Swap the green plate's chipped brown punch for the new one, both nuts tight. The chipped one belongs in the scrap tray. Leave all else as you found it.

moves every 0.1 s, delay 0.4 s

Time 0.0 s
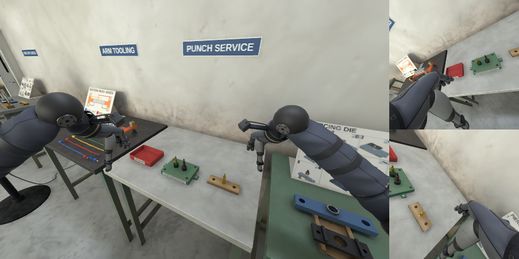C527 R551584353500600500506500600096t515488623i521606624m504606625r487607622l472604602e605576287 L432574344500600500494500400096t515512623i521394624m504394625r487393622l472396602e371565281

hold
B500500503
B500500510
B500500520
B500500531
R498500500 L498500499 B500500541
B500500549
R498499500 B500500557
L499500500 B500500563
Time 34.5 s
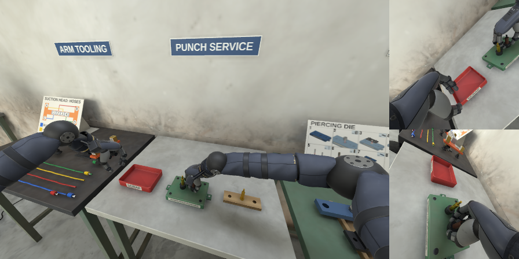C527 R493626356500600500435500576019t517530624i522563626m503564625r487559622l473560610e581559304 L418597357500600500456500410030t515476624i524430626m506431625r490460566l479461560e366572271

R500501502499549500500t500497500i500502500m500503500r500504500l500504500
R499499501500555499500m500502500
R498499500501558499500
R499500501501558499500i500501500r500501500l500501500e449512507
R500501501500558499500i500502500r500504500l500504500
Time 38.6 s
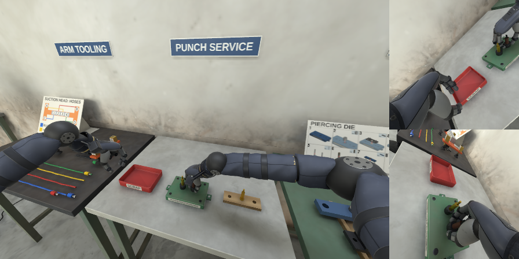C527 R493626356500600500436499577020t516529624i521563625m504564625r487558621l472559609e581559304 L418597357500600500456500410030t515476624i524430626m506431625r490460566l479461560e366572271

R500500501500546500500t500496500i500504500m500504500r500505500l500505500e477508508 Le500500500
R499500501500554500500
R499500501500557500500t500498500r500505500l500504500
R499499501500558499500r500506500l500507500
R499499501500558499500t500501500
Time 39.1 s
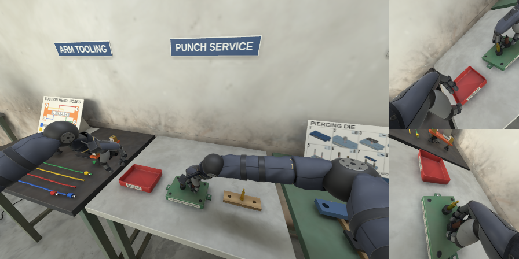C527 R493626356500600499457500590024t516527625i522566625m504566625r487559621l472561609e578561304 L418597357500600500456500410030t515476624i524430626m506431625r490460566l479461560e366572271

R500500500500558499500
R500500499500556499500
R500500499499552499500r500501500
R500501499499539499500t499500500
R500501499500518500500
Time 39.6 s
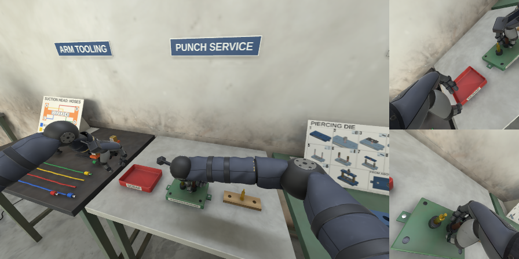C527 R494626357499600500557501582030t516524625i522569625m504569625r487567621l472570610e555565309 L418597357500600500456500410030t515476624i524430626m506431625r490460566l479461560e366572271

R501500499500504500500
hold
hold
hold
Rt500505500i499496500m500495500r500496500l500496500
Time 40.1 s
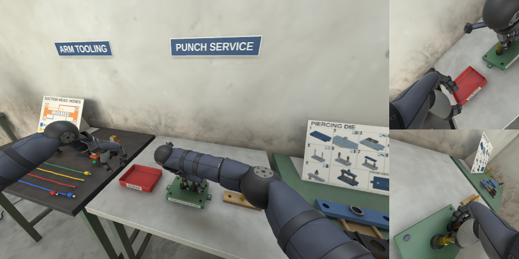C527 R494626356500600500598500518029t515525625i522569625m504569625r487569621l472571609e535569307 L418597357500600500456500410030t515476624i524430626m506431625r490460566l479461560e366572271

Rt500506500i499495500r500495500l500495500
R500499500500499500500t500506500i500495500m500495500l500495500
R500499500500498500500t500501500i500495500m500494500r500495500l500494500
R500500500500496500500i500499500m500497500r500495500l500494500
R501500500500492500500t501508498i500497499m501498499r500495500
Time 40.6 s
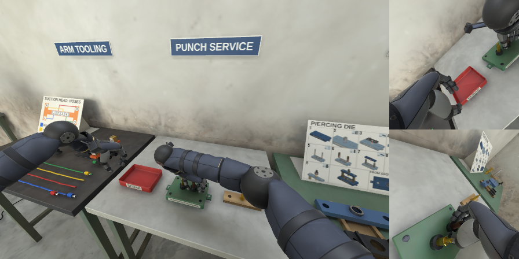C527 R494626356500600500598500518028t515526625i521568625m504568625r487568621l472570609e535569307 L418597357500600500456500410030t515476624i524430626m506431625r490460566l479461560e366572271

R499500500500475500500t501514496i500495498
R499500500500458500500
R500500500500449501500m500497498
R500500500500445501500i499494498m500495498
R500500500500443500500t501513496i499493498
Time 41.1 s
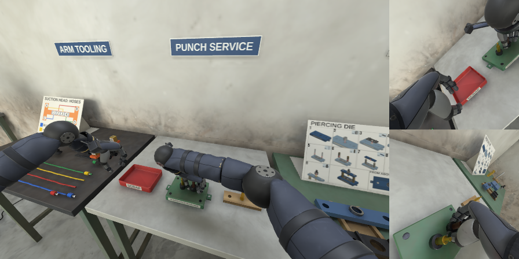C527 R494626356500600500597500525021t515527625i521564626m504563626r487560621l472561610e536569307 L418597357500600500456500410030t515476624i524430626m506431625r490460566l479461560e366572271

R500500500500442500500t501515496i499492498
R500500500500443501500
R500500500500444501500
R501500500500448501500
R500500500500454501500
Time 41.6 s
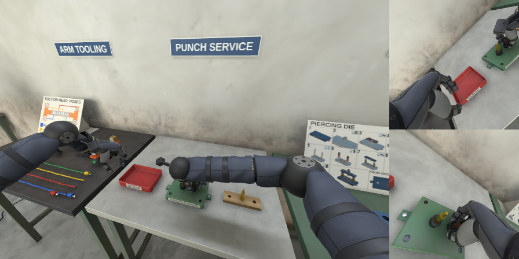C527 R493626356500600500547500588020t515530624i521564625m504564625r487559621l472561609e560562309 L418597357500600500456500410030t515476624i524430626m506431625r490460566l479461560e366572271

R500500501500472501500e510495496 L499500500e500499500
R500500501500490501500 Le500501500
hold
hold
R499500501500502500500t500512497i500494498
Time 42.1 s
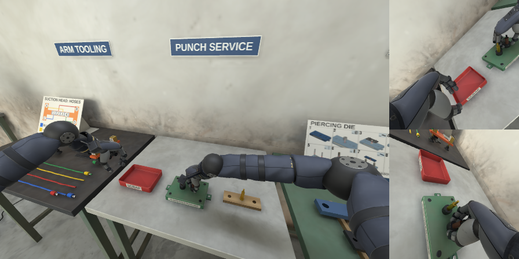C527 R493626356500600500449500586019t516530624i521565625m504564625r487559621l472561609e580560304 L418597357500600500456500410030t515476624i524430626m506431625r490460566l479461560e366572271

R499500500500506500500t500505499i500498500m500499500
R499500500500521500500t500499500i500501500m500501500r500501500l500501500e495511503
R499500501500537500500t500498500i500502500m500502500r500502500l500502500
R500501502500549500500t501497500i500503500m500503500r500504500l500504500
R499500502500556500500t501497500i500504500m500504500r500504500l500504500
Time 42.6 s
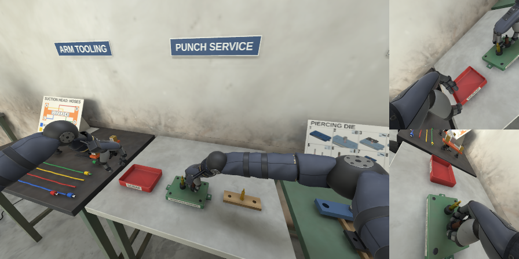C527 R493626356500600500436500577019t516530625i521564625m504564625r487559621l472561609e580558304 L417597357500600500456500410030t515476624i524430626m506431625r490460566l479461560e366572271

R500499501500558500500i500503500m500503500 L500500500
R500499501500559499500i500501500
R500500501500559499500r500506500l500506500
R500500500500558499500i500499500e446514500
R501500499500555499500
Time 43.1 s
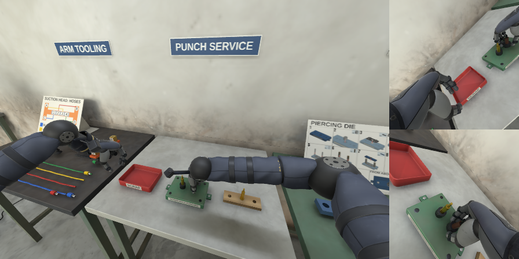C527 R493626356499600500501500600027t515526625i521568626m504567626r487562621l472564610e570562307 L417597357500600500456500410030t515476624i524430626m506431625r490460566l479461560e366572271

R501500499500551499500t499500500
R500500499500534499500
hold
R500500499500502500500
hold
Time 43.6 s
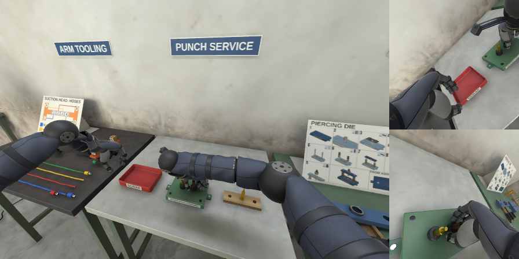C527 R494626357499600500589501546029t516525625i521568626m504569626r487569621l472570610e543568308 L418597357500600500456500410030t515476624i524430626m506431625r490460566l479461560e366572271

Rt500504500i500497500m500497500r500498500l500497500
Rt500507500i500494500m500494500r500495500l500495500
Rl500495500
R501500500500499500500t500503500i500499500m500494500r500495500l500494500
R501500500500498500500t500505498i500497499m501499499r500494500l500494500
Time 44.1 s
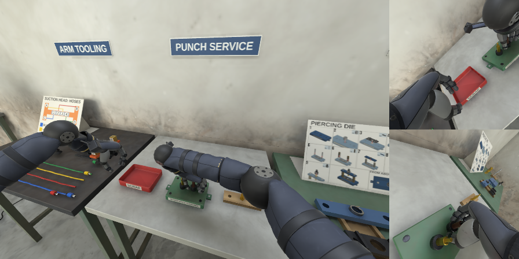C527 R494626356500600500598500518029t515525625i521568626m504569626r487569621l472571610e534569307 L418597357500600500456500410030t515476624i524430626m506431625r490460566l479461560e366572271

R500500500500497500500t501511496i500494498m501498498
R500500500500493500500t501515495i500492498
R500499500500478500500t501514496m500497499
R500499501500461500500m500496499
R501499500500450500500t501513497
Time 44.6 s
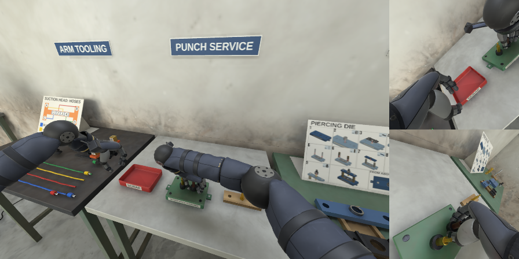C527 R494626357500600500598500519022t515528625i521565626m504564626r487562622l472563610e535569307 L418597357500600500456500410030t515476624i524430626m506431625r490460566l479461560e366572271

R501499500500445500500t502515496
R501500500500444500500i499492498
R501500500500443501500
R501500500499443501500
R501500500500443500500
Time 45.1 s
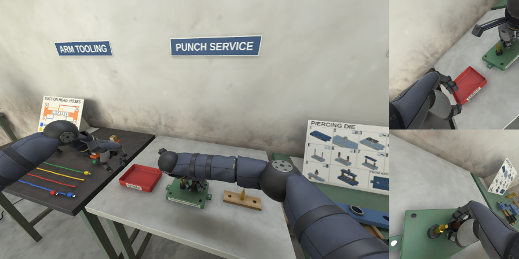C527 R494626356500600500575500566020t515530624i521564626m504565625r487559621l472561610e548565309 L418597357500600500456500410030t515476624i524430626m506431625r490460566l479461560e366572271

R501500499500447500500
R501500499500452501500
R500500501500468501500e513494495
R499500501500487501500t500514496i500490497m500495498
R499500501500497501500
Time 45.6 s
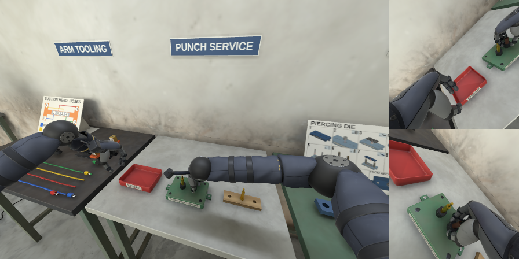C527 R493626356501600500478500598020t516530624i521564626m504564625r487559621l472561610e574560306 L418597357500600500456500410030t515476624i524430626m506431625r490460566l479461560e366572271

hold
Rt500513497i499492498m501497499
R500500500500501500500t500506498i499497499m500499499
R500500500500503500500t500500499i500501500m500501500
R499500500500516500500t500498500i500502500m500502500r500502500l500502500e497509502
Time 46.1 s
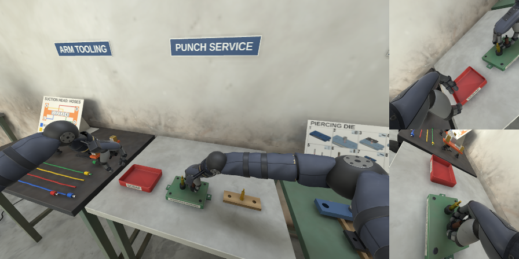C527 R494626356500600500435500576020t516530624i522564626m504564625r487559621l472561610e580559304 L418597357500600500456500410030t515476624i524430626m506431625r490460566l479461560e366572271

R499500501499534500500t500497500i500503500m500503500r500504500l500504500
R500500501500547500500t500497500i500504500m500504500r500505500l500505500e476508508 Le500499500
R499499501500554499500m500502500
R499500501500557500500t501498500r500503500l500502500
R500500501501558499500t500499500i500500499r500505500l500506500
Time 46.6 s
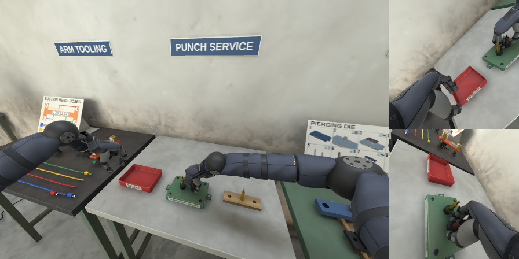C527 R494626356500600500443500582023t515528624i521566626m504565625r487559621l472561610e580560304 L418597357500600500456500410030t515476624i524430626m506431625r490460566l479461560e366572271

R500499501500558499500i500499500
R500499500500558499500
R501500500500557499500
R500500499500554499500
R500500499499539499500t500501500
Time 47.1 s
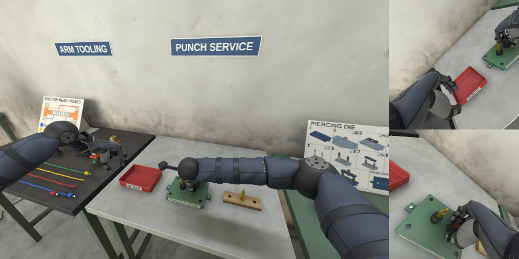C527 R494626356499600500537500593029t516525624i521569626m504569625r487566621l472567610e561564308 L418597357500600500456500410030t515476624i524430626m506431625r490460566l479461560e366572271

R500500499499518499500l501500500
hold
hold
hold
hold
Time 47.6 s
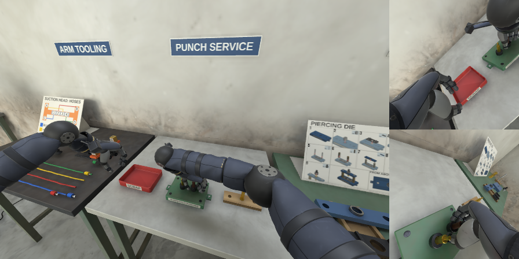C527 R494626357500600500598500522029t515525624i521569626m504569625r487569621l472571610e536569307 L418597357500600500456500410030t515476624i524430626m506431625r490460566l479461560e366572271

Rt500504500i500494500m500496500r500496500l500496500
R500500500501499501500t500505500m500495500r500495500
Ri500493500m500495500r500495500l500495500
R500500500500499500500t500499500i500498499m500495500r500495500l500495500
R500500500500496500500t500503499i499496499m500499500r500493500l500493500
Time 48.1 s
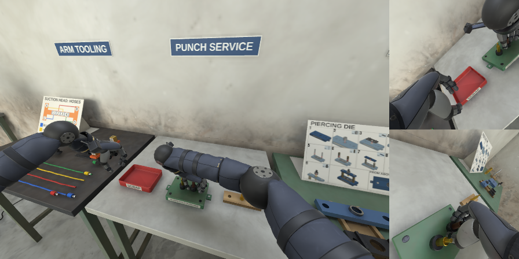C527 R494626356500600500598500518028t515526624i521569626m504569625r487569621l473571610e534569307 L418597357500600500456500410030t515476624i524430626m506431625r490460566l479461560e366572271

R499500500500491500500t500509498i499494498
R499500500500475500500t501514497i499492498m501498499
R499500500500458500500t500511497i500493498r500499500
R501500499500449500500i500493498m501496498
R501500498500445500500t499511497i500492498
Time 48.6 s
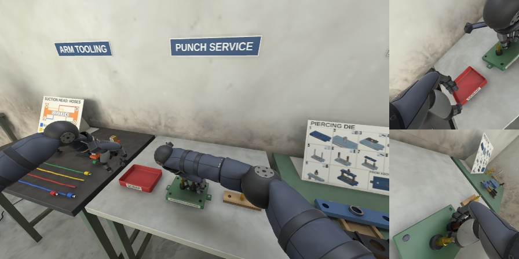C527 R494626357500600500598500521022t515527625i521564626m504564626r487561622l473564610e535569307 L418597357500600500456500410030t515476624i524430626m506431625r490460566l479461560e366572271

R501499499500443500500t499513497m500495498
R502500499500443500500t499513496
R502500499500443500500
R502500499499444500500
R502500500499448501500i499492497
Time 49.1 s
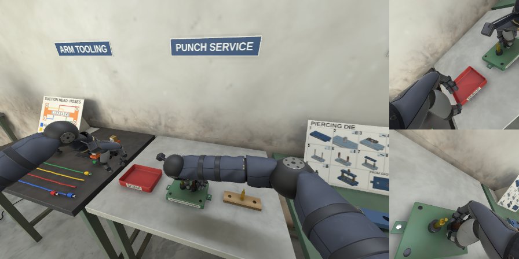C527 R493626357500600500556500583019t516529624i521563626m504564625r487558622l473560610e555563309 L418597357500600500456500410030t515476624i524430626m506431625r490460566l479461560e366572271

R502500500500455501500
R502499501501473501500e513495495
R502499502501490501500
hold
hold
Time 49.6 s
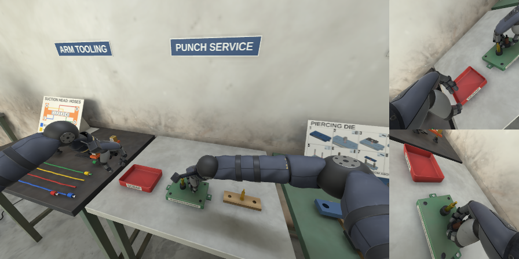C527 R493626356501600499456501590019t517530624i522563626m504565625r487558622l473560610e578560305 L418597357500600500456500410030t515476624i524430626m506431625r490460566l479461560e366572271

R501500502499503500500t498510497i500493498m500496498
R501500502499507500500t499504499i500497499m500498499
R501500502500522500500t500499500i500501500m500501500r500501500l500501500e495511502 Le500500500
R501500502500538500500t500498500i499502500m500502500r500502500l500502500
R501500502500549500500t500497500i499503500m500503500r500504500l500504500
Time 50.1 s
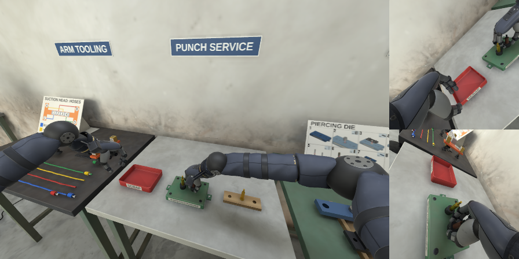C527 R494626355500600501435499576019t517530624i521563625m504565625r487558622l473560610e581559304 L418597357500600500456500410030t515476624i524430626m506431625r490460566l479461560e366572271

R500500501500555500500i500502500m500503500
R499500501500558500500
R498500501500558499500t501499500l500501500
R499499501500558499500
R500500500500558499500
